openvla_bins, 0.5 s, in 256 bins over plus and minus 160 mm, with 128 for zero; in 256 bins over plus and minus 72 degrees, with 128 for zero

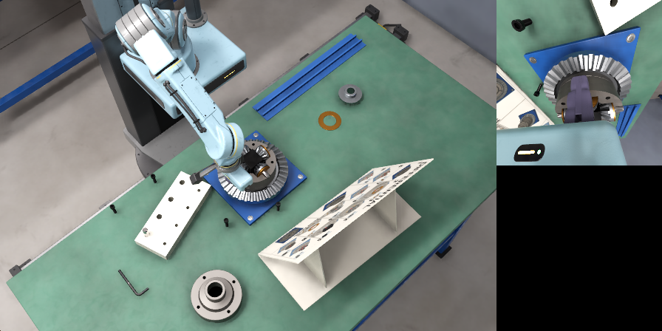R -50 35 1545, 4 49 87, -66 -64 39, 0. Base. Camera 1453, -4 -49 -87

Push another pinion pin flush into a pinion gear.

131 126 130 128 128 128 0 128 128 128
